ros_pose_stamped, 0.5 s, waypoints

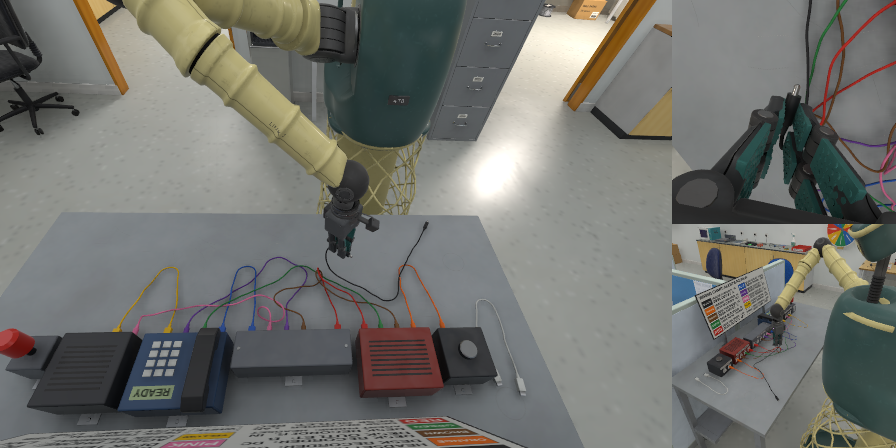R 563 -170 947, 0 0 -100, 78 -63 0, 11. Base. Camera 1024 -234 1593, -64 7 -77, 3 100 6
pose: {position: {x: 0.5626, y: -0.1696, z: 0.9472}, orientation: {x: 0.903, y: 0.430, z: 0.000, w: 0.001}}
gripper: {position: 0.0111}
base: {forward: 0.0000, left: 0.0000, turn_left: 0.000}

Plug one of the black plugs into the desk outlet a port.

pose: {position: {x: 0.6227, y: -0.2063, z: 0.9374}, orientation: {x: 0.989, y: 0.147, z: -0.002, w: 0.001}}
gripper: {position: 0.0000}
